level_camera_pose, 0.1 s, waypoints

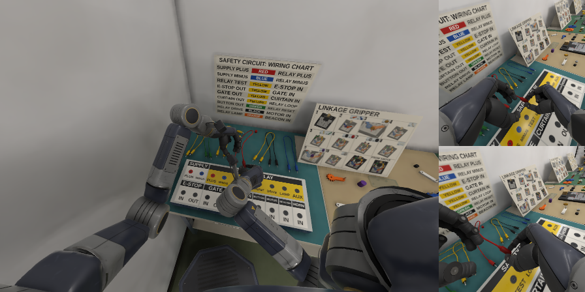R 106 563 335, -17 69 71, 97 0 23, 1, tips 15 35 124, 16 57 126, 6 45 63, -10 43 56, -22 42 51. L 49 483 352, 28 90 -32, -68 -6 -74, 24, tips 15 -28 124, 24 -67 125, 7 -67 125, -10 -40 67, -21 -39 60. Base. Head -11 52. Camera 707, 0 78 62, 100 0 0
R527641334483569571597500523001t500500500i500500500m500500500r500500500l500500500 L512621338528590468432494426024t500500500i500500500m500500500r500500500l500500500 B500500500 E500500

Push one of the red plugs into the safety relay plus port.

R527641334483569570597500523000t501509498i502491497m500499500 L514621338526590466427495432023
